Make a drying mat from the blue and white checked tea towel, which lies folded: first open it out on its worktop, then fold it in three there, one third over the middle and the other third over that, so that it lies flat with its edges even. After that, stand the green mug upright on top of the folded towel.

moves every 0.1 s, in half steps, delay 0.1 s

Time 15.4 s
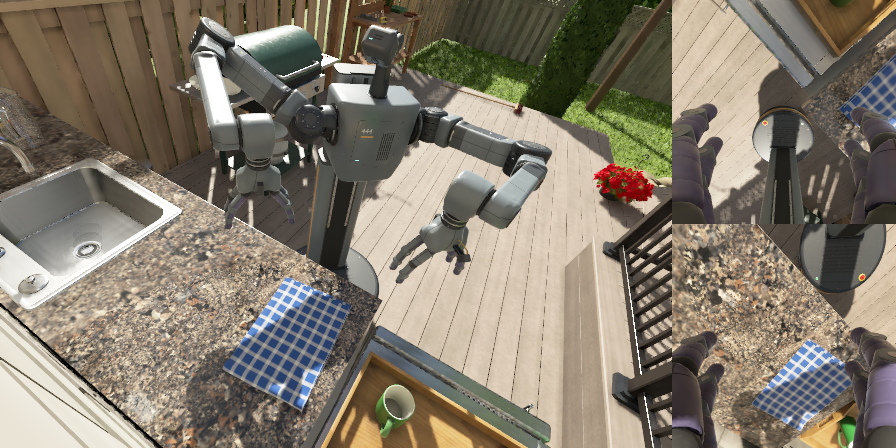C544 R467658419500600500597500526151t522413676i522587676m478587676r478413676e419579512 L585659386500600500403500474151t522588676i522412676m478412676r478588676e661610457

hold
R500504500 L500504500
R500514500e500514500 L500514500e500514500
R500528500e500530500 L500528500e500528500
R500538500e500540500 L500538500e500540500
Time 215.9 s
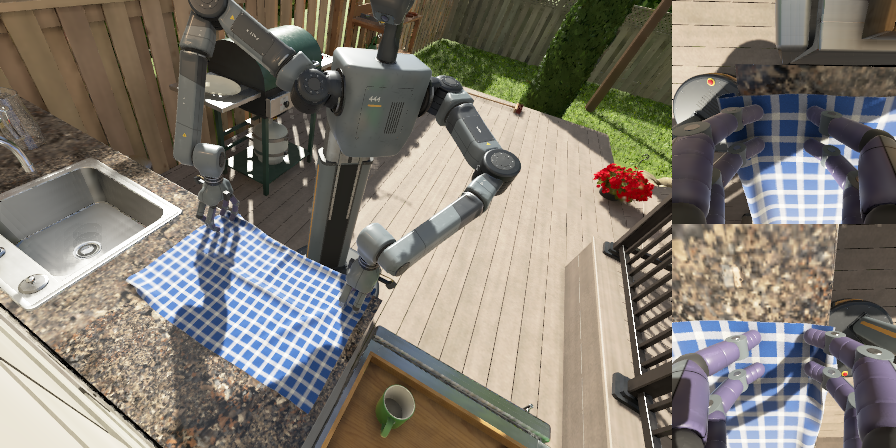C544 R424709462500600500550500586048t522465676i522533675m478534676r478466676e419555520 L546709391500600500449500414049t522535676i522466675m478466676r478535676e633614443

Rt501501500i500505501
L501506502m500498501
Li500497501r500499501
Ri500504501 Lm500499500
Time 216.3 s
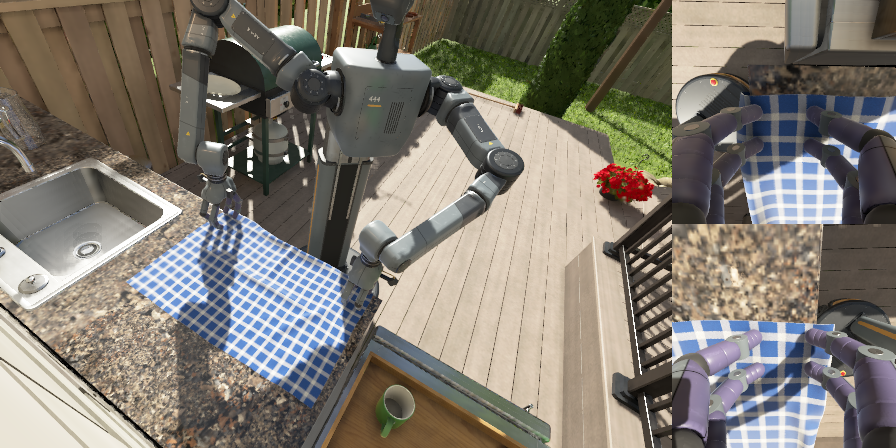C544 R425709465500600500550500586049t523466676i522534676m478534676r478466676e421553520 L547709393500600500449500414050t522535676i522465676m478465676r478535676e636614444

hold
hold
R502484490 L500490500m500501500
R505464475t499499500e512492519 L501474497i500498501m500501500
R507458447i500499500e503500505 L499464489i500501500
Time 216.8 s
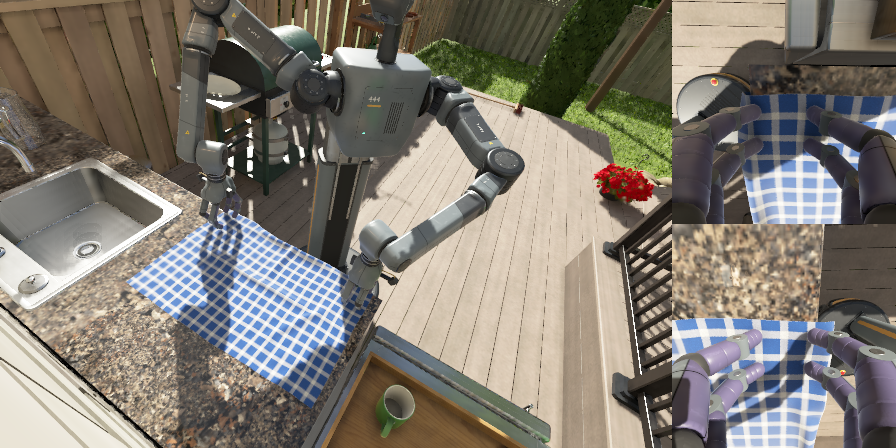C544 R425707463500600500550499586052t523466676i522537676m478534676r478466676e421553521 L547707393500600500449500414052t522535676i522463676m478465676r478534677e636614444

R510462423i500498500e487508480 L497466486r500500499
R513468408500500500500i500497499e477518464 L494468480i500502499
R512476401e472526458 L493474479
R517488401i500499500e468534447 L495484487
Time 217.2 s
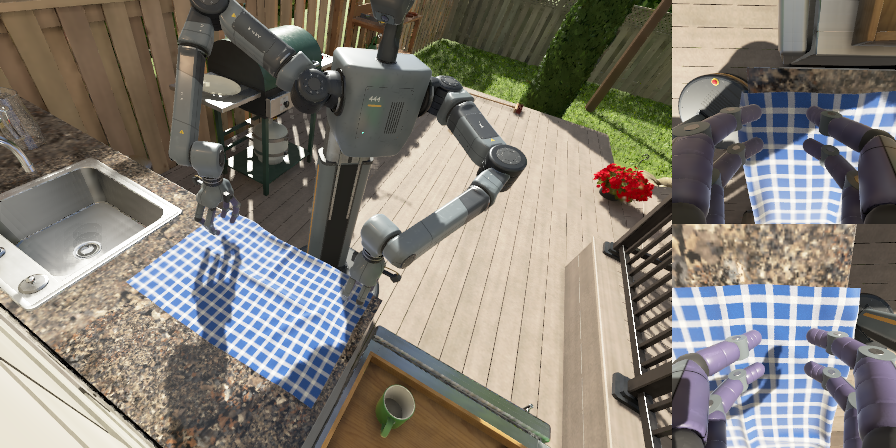C544 R428699446500600500550500586051t522465676i522535676m478534676r478466676e419554518 L547700389500600500449500414051t522535676i522465676m478465676r478534676e635610443

R524496402e467540436
R528500402e469546431
R528500402e473548431
R526500401e477552433
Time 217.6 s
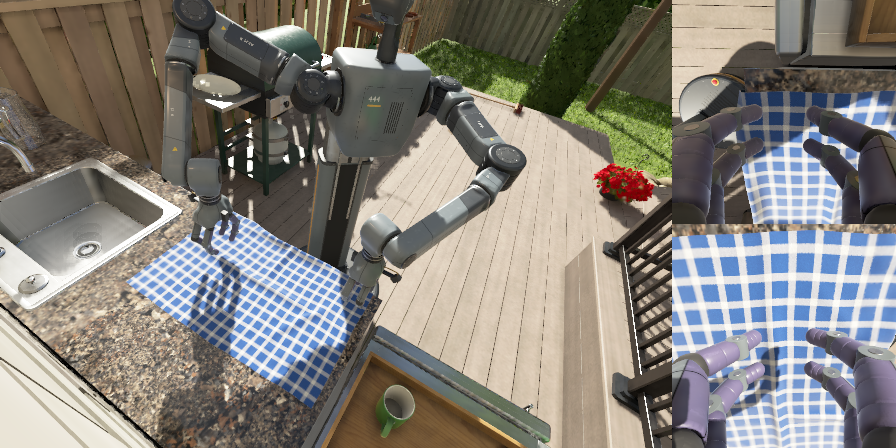C544 R433698424501600501551499586050t522465676i522535676m478534676r478466676e412563505 L546699388500600501449501414050t522535676i522465676m478465676r478534676e634610442

R526502401
R526502401
R527502403
R527500403
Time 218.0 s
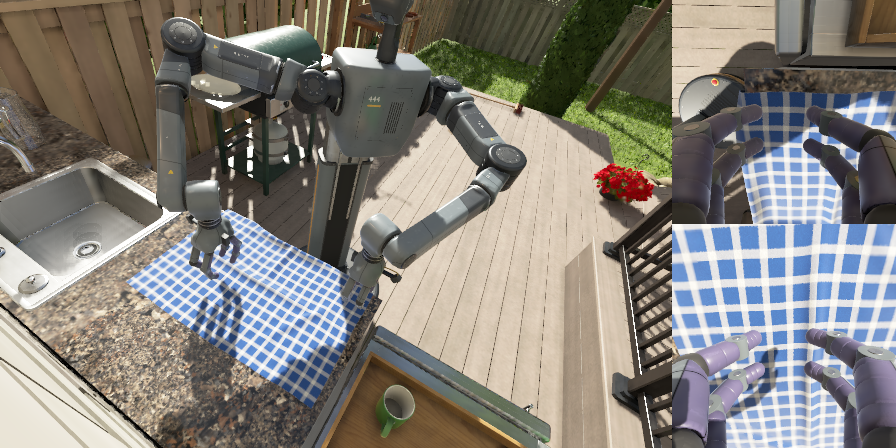C544 R438698402501600501551499586050t522465676i522535676m478534676r478466676e408576489 L546699388500600501449501414050t522535676i522465676m478465676r478534676e634609443

R527500403
R526502401
R527504403
R524508411
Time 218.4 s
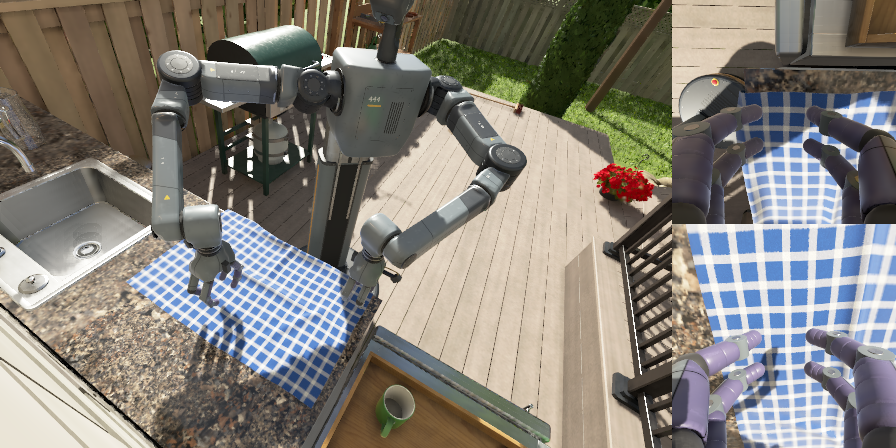C544 R444699380501600501550499586050t522465676i522535676m478534676r478466676e408591473 L546699388500600501449500414050t522535676i522465676m478465676r478534676e634609443

R522516421
R519530441
R515542459
R507536478
